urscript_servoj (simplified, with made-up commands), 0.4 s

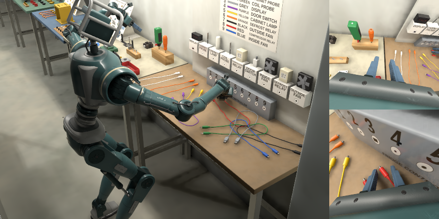R joints 59 32 -51 60 -96 56 -39, 673 -195 16, 46 54 -71, 76 -65 0, 37. L joints 135 86 -104 113 -88 73 18, 467 388 304, 70 -14 -70, -20 -98 0, 30. Torso joints 329. Base. Camera -487 -1530 1021, 43 74 -53, 85 -52 -4
right: servoj([1.0240, 0.5668, -0.8902, 1.0522, -1.6775, 0.9827, -0.6852])
right: rq_move(170)
left: servoj([2.3478, 1.4941, -1.8160, 1.9681, -1.5364, 1.2751, 0.3132])
left: rq_move(185)
set_torso([0.329])
set_base([0.000, 0.000, 0.0000])

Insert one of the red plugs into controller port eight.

right: servoj([1.0259, 0.5595, -0.8930, 1.0379, -1.6771, 0.9862, -0.6893])
right: rq_move(255)
left: servoj([2.3470, 1.4921, -1.8164, 1.9657, -1.5359, 1.2746, 0.3128])
set_base([0.000, 0.000, 0.0001])
